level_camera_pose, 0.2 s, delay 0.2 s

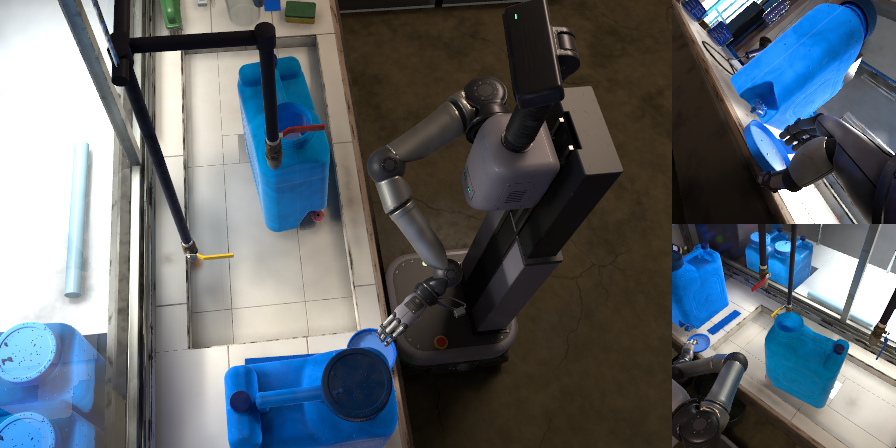R 202 1534 498, -42 82 -38, -61 -57 -55, 51, tips 12 7 105, 17 71 105, 3 71 105, -11 72 102. Camera 1566, 4 89 46, 100 -4 0
R550884374458582462439443445051t500500500i500500500m500500500r500500500

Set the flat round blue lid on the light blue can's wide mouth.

R551890375458582462439443445052
